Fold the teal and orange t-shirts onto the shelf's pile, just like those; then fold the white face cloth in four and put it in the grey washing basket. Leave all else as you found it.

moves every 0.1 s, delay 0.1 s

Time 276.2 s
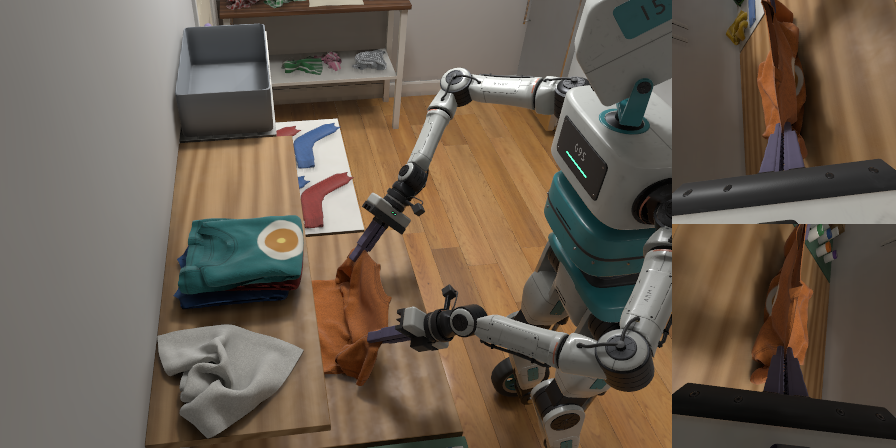C541 R514785544442564449431429490003e587708637 L523785479430563533569572510003e626718413

R517505500499500503500e515523511 L518506503500500503500e520519496
R518507500499500503500e516524510 L520506503499500503500e521519497
R518506500499500503500e519528510 L519506503499500503500e522519498
R518506500499500503500e527537509 L518507502500500503500e522519500
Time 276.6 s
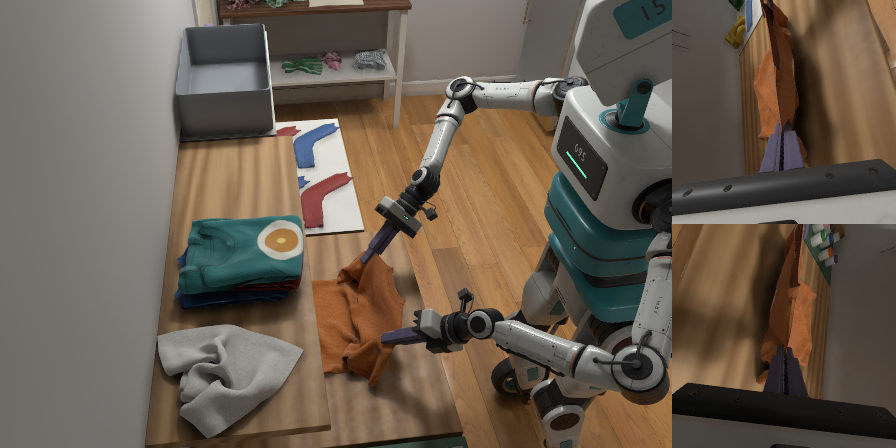C541 R522787544440561448433426491003e594719641 L531788480427560532566575510003e636726412

R517507501499500504500e536547507 L517508503500500503500e522519501
R517508503500500504500e544552502 L517508504499500503500e522520503
R517508503500500504500e550554496 L516508504499500504500e524522505
R516509503499501505500e554551489 L515509504500500504500e531529511
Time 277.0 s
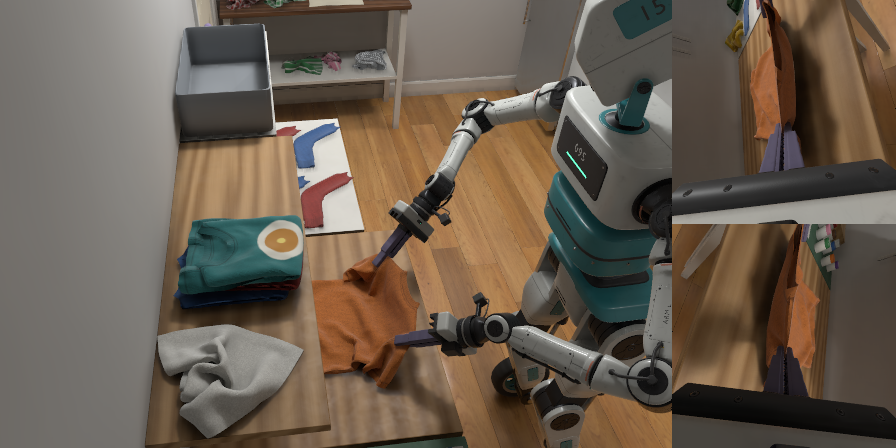C541 R530790544437558448437423491003e613741642 L539791482424557532562578509003e646735413

R515511504499501505500e555546483 L516510503500500504500e538537519
R514511504499501505500e553538480 L516511501499500504500e541537524
R515511503499501504500e549530479 L516511501499499505500e540533526
R516510503500501504500e545523480 L516510502499499505500e538527527
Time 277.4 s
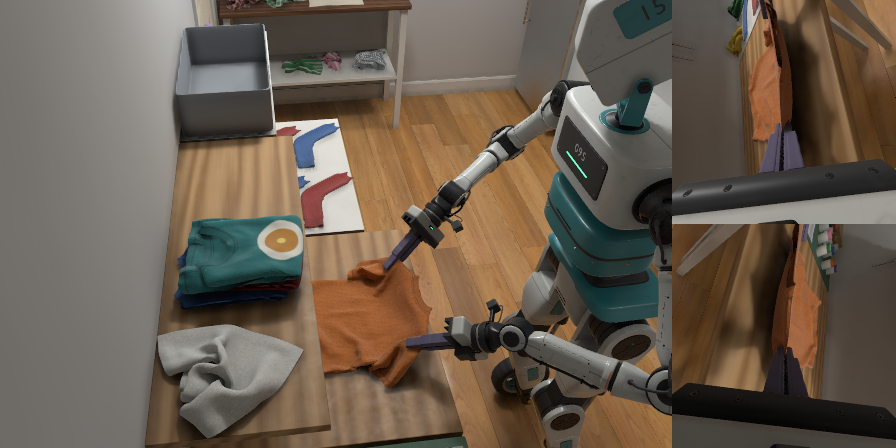C541 R537795546433553447442419492003e635757635 L546796483421553532558581508003e663750422

R516509503500501505500e541517482 L517509503499500504500e536522527
R516508502499500505500e538511485 L517509503500500504500e533517526
R516507503499500504500e533507488 L517507503500499504500e530512523
R515506503500501503500e528504491 L516506502499499504500e526508519
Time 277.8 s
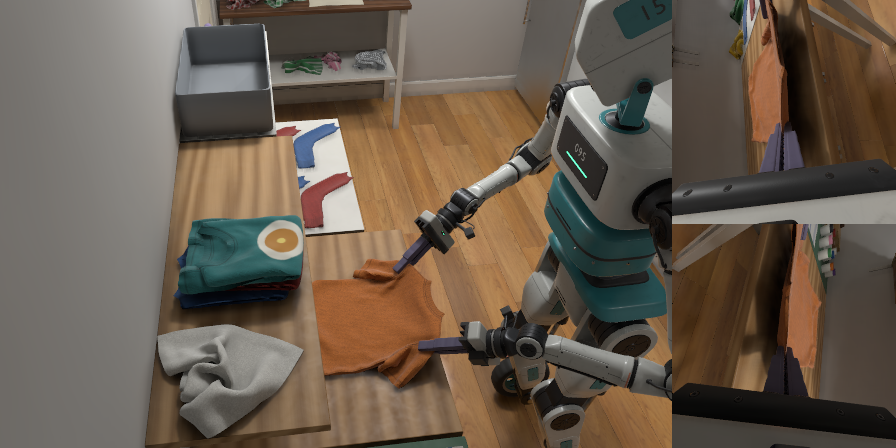C541 R544799547430548447448415493003e652762628 L554800484418548531553585508003e677757433

R512504502500501503500e521502494 L512504502499500503500e520505514
R509503500e515501495 L508503501500500502500
R505501500500500501500e508500497 L504501501
Re502500499 L501500501
